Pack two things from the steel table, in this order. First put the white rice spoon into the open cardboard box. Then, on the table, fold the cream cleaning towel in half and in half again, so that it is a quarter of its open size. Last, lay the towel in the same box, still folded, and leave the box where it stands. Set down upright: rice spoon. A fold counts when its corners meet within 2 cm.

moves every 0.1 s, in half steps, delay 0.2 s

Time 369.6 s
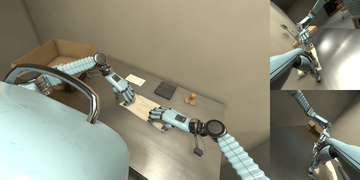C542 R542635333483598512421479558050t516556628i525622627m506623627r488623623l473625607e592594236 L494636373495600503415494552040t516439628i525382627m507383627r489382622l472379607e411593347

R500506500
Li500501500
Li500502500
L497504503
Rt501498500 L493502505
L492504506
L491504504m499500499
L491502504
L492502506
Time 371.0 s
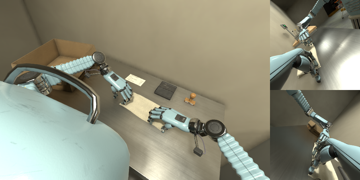C542 R542635333483598512421479558050t516555628i525622627m506623627r488623623l473625607e592594236 L491636374495600503415494552040t516439628i525383627m506383627r489382622l472379607e410593347

R502484499 L500482500
R499464503499500498500t500504499i500495500m500495500r500495500l500496500 L507462501
R487464515496500495500 L540464507499504498500
R477480527493498490500t500501500i500499500m501500500r500495500l500495500 L575480513498506496500i500499500
R472492541490498487500t500502500i500498500m500499500r500494500l500493500 L596492519496506495500
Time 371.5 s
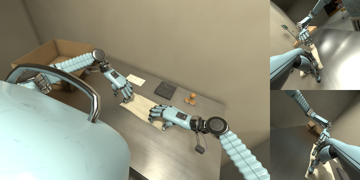C542 R541631333484598511421481558045t516558627i525619627m506620627r489620623l473623606e592593236 L493631375495600503415494552039t516439628i525384627m507383627r489382622l472379607e410591347

R468494542489500485500t500501500i500499500r500500499l500500499 L602494519498506495500
R466496541492500486500r500502500l500502500e483470562 L605496511499506494500
R461500541494500487500m500499500 L605500500499506494500
R457504541496500491500 L598504479
R452506536 L586508462502502499500e555498491
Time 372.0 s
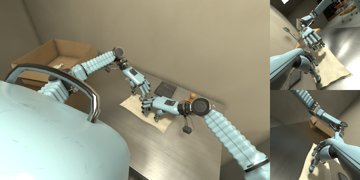C542 R533629344496600502419496558040t517561627i525617627m506618627r488618622l473620606e589586251 L519629378499600499418500557040t516439628i525383627m507383627r489382622l472379607e438591351

R459506527 L566506460
R473504518 L545504469
R486504508 L523502483
hold
L499500498
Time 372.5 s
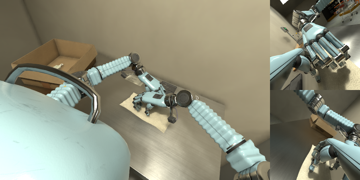C542 R524631352499600500419499558040t517561627i525617627m507618627r488618623l473621606e584585263 L538631370500600500419500559040t516439628i525383627m507383627r489382622l472379607e453591349

hold
R500502500 L500502500
R500516500500502500500 L503512497499500498500
R501530497 L504524494497502497500
R501532497500502500500 L503528497
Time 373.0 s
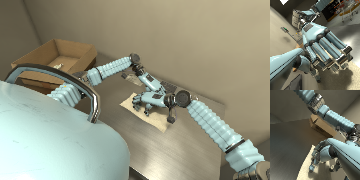C542 R524631352499600501419499558040t517561627i525617627m507618627r488618623l473621606e584585264 L538632370500600500419500559040t516439628i525383627m507383627r489382622l472379607e453591349

R500526500 L501522497
R497518499 L501506497
R499514498
L500502500
R501510497i500501501
